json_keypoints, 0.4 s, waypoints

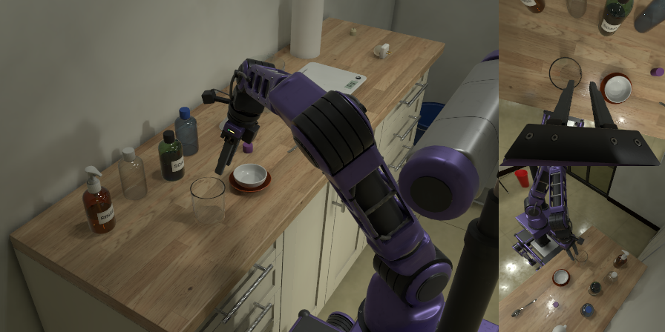R 483 -64 136, 31 8 -95, 17 -99 -3, 30. Camera -115 718 857, 45 -67 -59, -83 -56 -1
{"arm": {"points": [446.0, -73.6, 249.4, 479.2, -39.6, 136.4, 487.4, -88.4, 135.0]}}

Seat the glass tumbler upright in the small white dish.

{"arm": {"points": [465.7, -66.1, 192.8, 499.6, -31.4, 80.3, 507.8, -80.3, 78.6]}}
